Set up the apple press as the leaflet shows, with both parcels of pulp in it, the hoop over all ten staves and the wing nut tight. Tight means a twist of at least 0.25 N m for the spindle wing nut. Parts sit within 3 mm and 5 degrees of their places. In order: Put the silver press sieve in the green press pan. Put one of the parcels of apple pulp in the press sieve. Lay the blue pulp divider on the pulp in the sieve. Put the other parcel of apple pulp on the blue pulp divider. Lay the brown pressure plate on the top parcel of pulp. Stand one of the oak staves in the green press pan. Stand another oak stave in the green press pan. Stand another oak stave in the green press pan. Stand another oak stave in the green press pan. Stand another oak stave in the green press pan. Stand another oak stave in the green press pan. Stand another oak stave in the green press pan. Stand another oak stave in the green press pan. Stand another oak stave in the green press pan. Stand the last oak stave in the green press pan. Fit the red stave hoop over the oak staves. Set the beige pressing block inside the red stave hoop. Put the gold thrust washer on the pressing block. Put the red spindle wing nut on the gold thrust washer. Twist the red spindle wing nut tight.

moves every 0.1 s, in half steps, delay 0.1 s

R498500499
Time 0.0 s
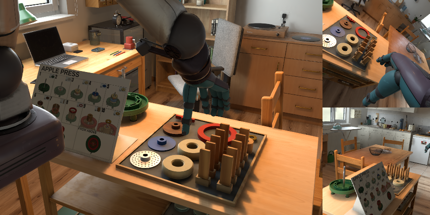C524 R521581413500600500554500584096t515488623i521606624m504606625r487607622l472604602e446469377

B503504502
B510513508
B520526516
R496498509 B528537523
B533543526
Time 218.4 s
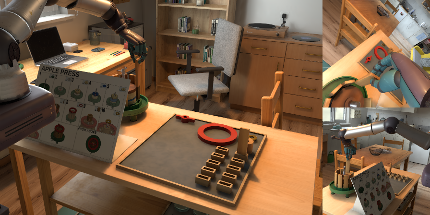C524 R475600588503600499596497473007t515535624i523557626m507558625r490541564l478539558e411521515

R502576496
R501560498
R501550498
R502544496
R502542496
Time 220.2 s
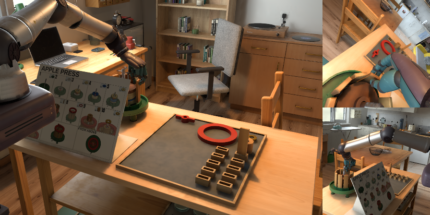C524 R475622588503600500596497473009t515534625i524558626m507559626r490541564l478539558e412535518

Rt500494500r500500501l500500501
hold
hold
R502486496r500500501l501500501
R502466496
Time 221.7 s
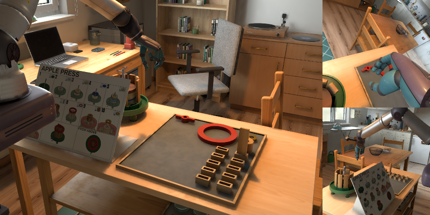C524 R490599573502600501599498515024t515527625i524567625m507566625r490540566l479539559e415502505

R554502416499452502500
R551512413500450500500
R550520410500450500500
R547528407500452500500
R546534404499452502500
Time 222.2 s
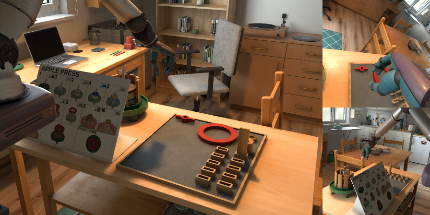C524 R502601554501600500586499552024t515527625i524567625m507566625r490540566l479539559e431491492

R544540403499452502500
R545546402499450502500
R543550401501450503500
R542552403502452501500
R540550408502456501500
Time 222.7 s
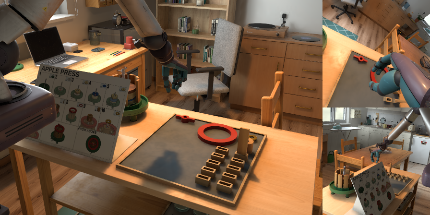C524 R511610534500600499562501578024t515527625i524567625m507566625r490540566l479539559e459491467

R532542422502464501500
R523530443502474501500
R514516465502484501500
R505508483
hold
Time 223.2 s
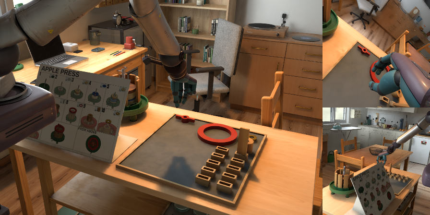C524 R517618521500600500544500590024t515527625i524567625m507566625r490540566l479539559e478505439

hold
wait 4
R496498500
hold
R496498500
hold
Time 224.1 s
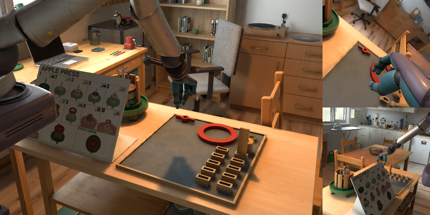C524 R517618521500600500544500590024t515527625i524567625m507566625r490540566l479539559e479506437

hold
B500497500
B500489500
B500476500
B500463500
B499451500
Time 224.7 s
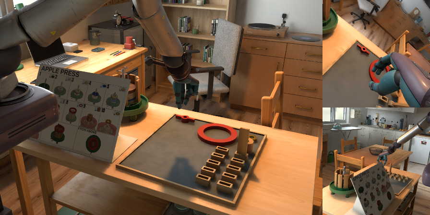C524 R519618520500600500544500590024t515527625i524567625m507566625r490540566l479539559e483506435

B499443500
B500439500
B500438500
B500439500
B499444500
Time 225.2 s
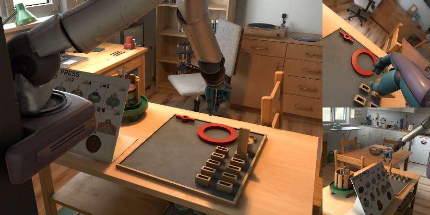C524 R548618506500600500544500590024t515527625i524567625m507566625r490540566l479539559e510506422

B500451500
B500461500
B500474500
B500488500
hold
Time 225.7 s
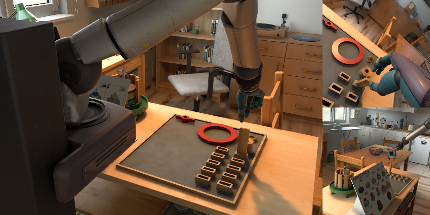C524 R569618495500600500544500590024t515527625i524567625m507566625r490540566l479539559e531505411

hold
hold
hold
hold
hold
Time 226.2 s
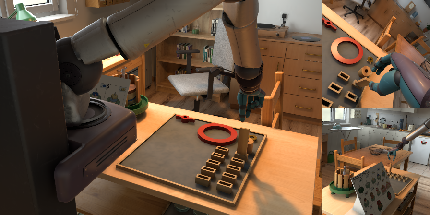C524 R570618495500600500544500590024t515527625i524567625m507566625r490540566l479539559e532506411

hold
R503516497
R509534493
R509554493
R506558496
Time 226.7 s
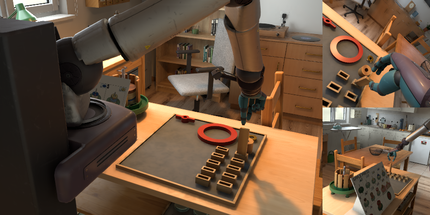C524 R571620495500600500544500590024t515527625i524567625m507566625r490540566l479539559e533508411

R501552498
R498538499
hold
hold
R499500497
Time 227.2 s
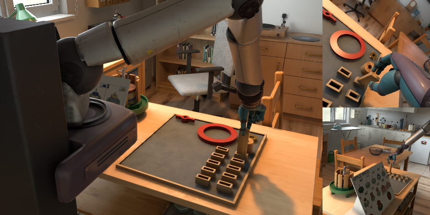C524 R572630494500600500544500590024t515527625i524567625m507566625r490540566l479539559e536514414

hold
R498500499t500506500i500495500m500496500
hold
Rt500506500i500495500m500496500
Rt500505500i500495500m500496500
Rt500505500i500495500m500496500
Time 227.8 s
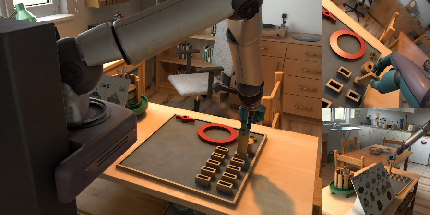C524 R572631494500600500544500590014t515533625i524562625m507562625r490540566l479539559e536514414

Rt500505500i500494500m500495500
Rt500505500i500494500m500495501
Rt500500499i500500499m500495500
R498486499t501504499i499498499m499500500r500500499
R498468499m499501499l500500499
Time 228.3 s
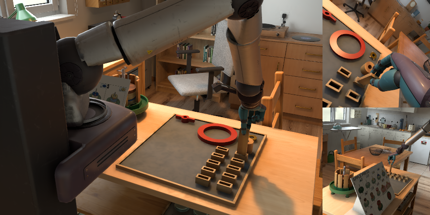C524 R572630494500600500544500590007t515535625i524557626m507557626r490540566l479539559e536514414

R498440499r500500498
R496420498t500504499m500500499
R482414506
R458422519
R427438535
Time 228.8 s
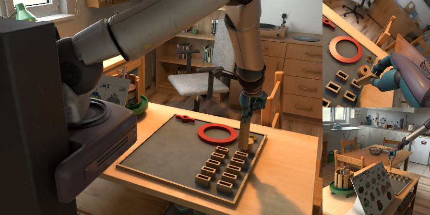C524 R572619494500600500544500590007t514536625i524558626m506559625r490540564l479539558e533507411

R402454549
R388464558
R380470561
R379472563
R377472562
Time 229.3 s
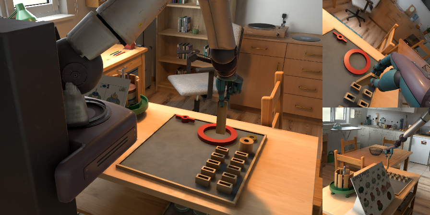C524 R550609506500600500544500590007t514536625i524558626m506559625r490540564l479539558e519491425

R380472561
R381472559
R394474554
R413478544
R438484529
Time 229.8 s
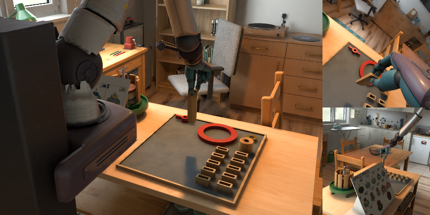C524 R527604518500600500544500590007t514536625i524558626m506559625r490540564l479539558e497481444

hold
hold
R498498499
hold
hold
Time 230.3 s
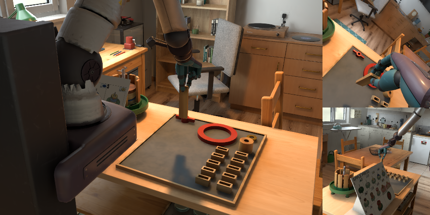C524 R521602521500600500544500590007t514536625i524558626m506559625r490540564l479539558e489479448

hold
hold
R501500498
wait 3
R489492511500494500500
R477484525500486500500
R458476545502474501500
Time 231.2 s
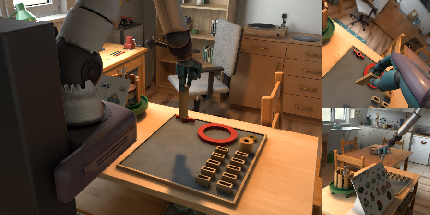C524 R521602521500600500543500590007t514536625i524558626m506559625r490540564l479539558e489479448

R442468563502466501500
R433464574502460501500
R428460581502456501500
R427460583502454501500
R427460583502454501500
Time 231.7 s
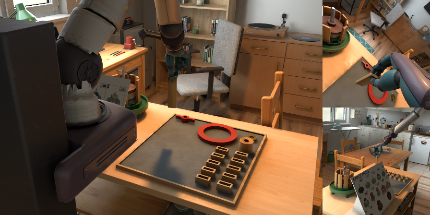C524 R509597534500600500521500598007t514536625i524558626m506559625r490540564l479539558e496482446

R425462582501454503500e564558513
R425466584501454503500e561566525
R425468584501454503500
R427470584501454503500
R425474584501454503500
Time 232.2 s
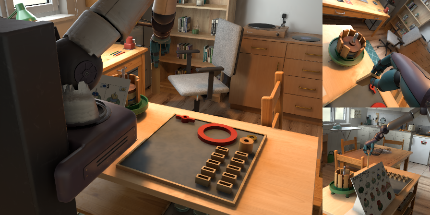C524 R494589552499600500488500599007t514536625i524558626m506559625r490540564l479539558e508493449

R425478584501454503500
R424482581502454501500
R426484580502456501500
R431490573501458503500
R441498565501464503500
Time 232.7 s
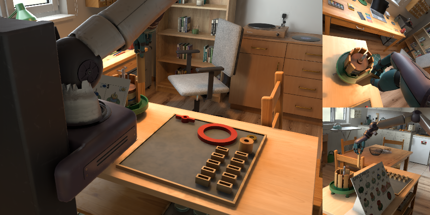C524 R478585570498600500456499590007t514536625i523558626m506559625r490540564l479539558e510509463

R458508543501476503500
R478516523502486501500
R491512507
hold
hold
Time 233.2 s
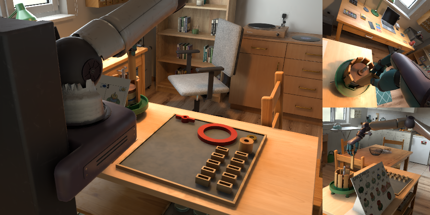C524 R470587579497600500441498581007t514536625i523558626m506559625r490540564l479539558e505520473

hold
R503510497502498501500
R505524498501498503500
R505550498501498503500
R503572497e511550511
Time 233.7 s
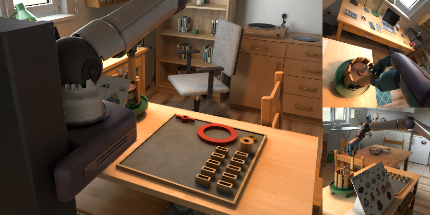C524 R470588579497600500440498580007t514536625i523558626m506559625r490540564l479539558e505521473

R502590496
R500598496
R500588496
R499574497
R501556498
